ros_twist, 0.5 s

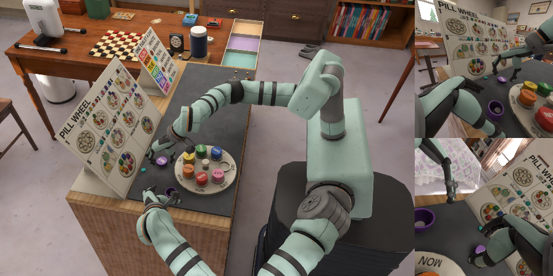R 618 72 60, 1 0 -100, 96 27 0, 47, tips 13 9 105, 18 69 105, 4 69 105. L 566 197 61, -30 -71 -63, -94 33 7, 81, tips 13 11 103, 18 -87 105, 3 -89 105. Camera 325 713 881, 15 -68 -72, -98 -22 1

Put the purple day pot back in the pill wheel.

right_twist: {linear: {x: -0.064, y: 0.105, z: 0.008}, angular: {x: 0.01, y: 0.01, z: 0.23}}
right_gripper: {position: 0.047}
right_thumb: {thumb_x: 0.000, thumb_y: 0.000, thumb_z: 0.000}
right_index: {index_x: 0.000, index_y: 0.000, index_z: 0.000}
right_middle: {middle_x: 0.000, middle_y: 0.000, middle_z: 0.000}
left_twist: {linear: {x: -0.018, y: 0.116, z: 0.069}, angular: {x: 0.61, y: -0.15, z: 0.19}}
left_gripper: {position: 0.081}
left_thumb: {thumb_x: 0.000, thumb_y: 0.000, thumb_z: 0.000}
left_index: {index_x: 0.000, index_y: 0.000, index_z: 0.000}
left_middle: {middle_x: 0.000, middle_y: 0.000, middle_z: 0.000}
